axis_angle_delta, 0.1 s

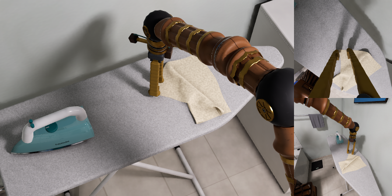R 927 137 917, 0 1 -100, 79 -62 -1, 36. Camera 59 565 2385, 48 -22 -85, -41 -91 0

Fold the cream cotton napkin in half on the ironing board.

position: -0.1 -0.1 -1.1; rotation: -0.23 -0.17 0.96 0.2
